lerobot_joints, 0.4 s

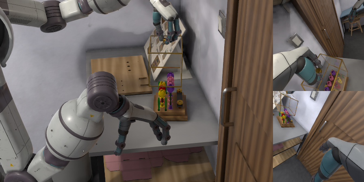R joints 16 1 38 140 21 -114 -25, 419 -407 257, 0 0 -100, 100 0 0, 119, tips 21 -13 152, 30 130 154, 6 130 155. L joints 68 29 -42 85 73 -81 -26, 773 90 344, 0 0 -100, -42 91 0, 15, tips 21 -40 153, 34 -74 155, 8 -75 154. Torso joints 554. Base. Camera -42 -1424 1068, 36 80 -49, 90 -42 -3
{"right_j1.pos": 16.2, "right_j2.pos": 1.1, "right_j3.pos": 38.0, "right_j4.pos": 140.4, "right_j5.pos": 21.1, "right_j6.pos": -114.2, "right_j7.pos": -24.5, "right_grip.pos": 100, "right_thumb_x.pos": 21.3, "right_thumb_y.pos": -13.5, "right_thumb_z.pos": 151.9, "right_index_x.pos": 30.0, "right_index_y.pos": 129.6, "right_index_z.pos": 153.6, "right_middle_x.pos": 5.7, "right_middle_y.pos": 130.2, "right_middle_z.pos": 154.5, "left_j1.pos": 68.0, "left_j2.pos": 29.0, "left_j3.pos": -41.7, "left_j4.pos": 85.0, "left_j5.pos": 73.4, "left_j6.pos": -81.4, "left_j7.pos": -26.3, "left_grip.pos": 12, "left_thumb_x.pos": 21.5, "left_thumb_y.pos": -39.5, "left_thumb_z.pos": 152.8, "left_index_x.pos": 33.8, "left_index_y.pos": -74.3, "left_index_z.pos": 154.7, "left_middle_x.pos": 8.4, "left_middle_y.pos": -75.2, "left_middle_z.pos": 154.5, "t1.pos": 554.2, "forward.pos": 0.0, "left.pos": 0.0, "turn_left.pos": 0.0}

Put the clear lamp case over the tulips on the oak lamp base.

{"right_j1.pos": 16.2, "right_j2.pos": 1.1, "right_j3.pos": 38.2, "right_j4.pos": 140.4, "right_j5.pos": 21.3, "right_j6.pos": -114.1, "right_j7.pos": -24.5, "right_grip.pos": 100, "right_thumb_x.pos": 21.3, "right_thumb_y.pos": -13.4, "right_thumb_z.pos": 152.0, "right_index_x.pos": 30.0, "right_index_y.pos": 129.5, "right_index_z.pos": 153.6, "right_middle_x.pos": 5.7, "right_middle_y.pos": 130.2, "right_middle_z.pos": 154.5, "left_j1.pos": 68.8, "left_j2.pos": 27.7, "left_j3.pos": -42.0, "left_j4.pos": 82.0, "left_j5.pos": 72.9, "left_j6.pos": -80.6, "left_j7.pos": -28.0, "left_grip.pos": 0, "left_thumb_x.pos": 23.7, "left_thumb_y.pos": -61.7, "left_thumb_z.pos": 145.6, "left_index_x.pos": 31.6, "left_index_y.pos": -63.2, "left_index_z.pos": 150.9, "left_middle_x.pos": 7.8, "left_middle_y.pos": -64.7, "left_middle_z.pos": 150.2, "t1.pos": 554.4, "forward.pos": 0.0, "left.pos": 0.2, "turn_left.pos": 0.0}
